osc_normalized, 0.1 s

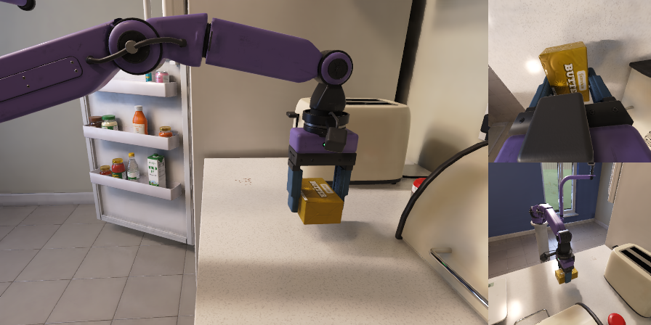R 673 -45 64, 0 0 -100, 100 2 0, 66. Camera 500 -511 300, 10 94 -33, 99 -10 3

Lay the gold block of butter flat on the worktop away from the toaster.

[0.006, -0.131, -0.022, 0.000, 0.000, 0.000, -0.21]
